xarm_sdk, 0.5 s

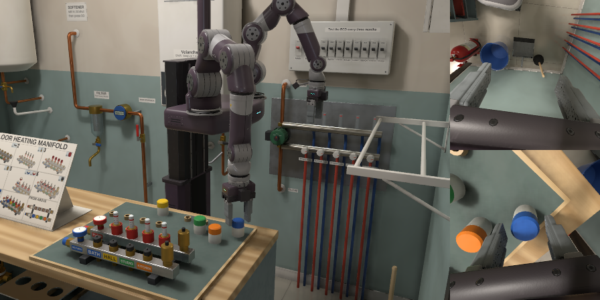R 285 -346 927, -1 0 -100, 56 83 0, 56. L 324 257 1153, 0 0 -100, 0 100 0, 94. Base. Camera 847 -1416 1505, -48 83 -28, 87 50 0
right.set_servo_cartesian([284.7, -346.3, 927.3, -179.8, -0.3, 145.7])
right.set_gripper_position(509)
left.set_servo_cartesian([323.6, 257.2, 1153.3, -180.0, -0.1, 180.0])
left.set_gripper_position(850)
base.move(0.0, 0.0, 0.0)

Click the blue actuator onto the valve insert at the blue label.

right.set_servo_cartesian([284.7, -345.5, 913.1, -179.8, 0.0, 145.7])
right.set_gripper_position(29)
left.set_servo_cartesian([323.6, 257.1, 1153.2, -180.0, -0.1, 180.0])
base.move(0.1, -0.1, 0.0)
